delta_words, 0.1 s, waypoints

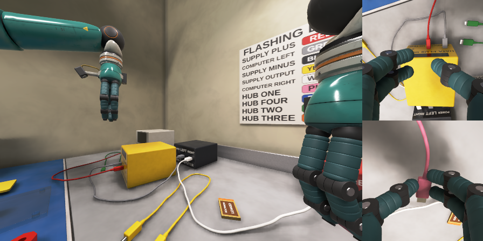R 184 100 126, 0 100 -1, -100 0 -8, 10, tips 0 -13 145, 12 13 146, -12 15 147. L -206 -15 353, 3 100 -8, -44 9 89, 20, tips 0 19 145, 12 -18 146, -12 -18 146. Base. Head 36 0. Camera 185, 0 0 100, 100 0 0

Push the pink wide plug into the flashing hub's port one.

R right 10 away 4 cw 5 close 10t500508497i500495498m500492498 L right 0 open 1t500501500i500500500m500500500 B500500500 E500500
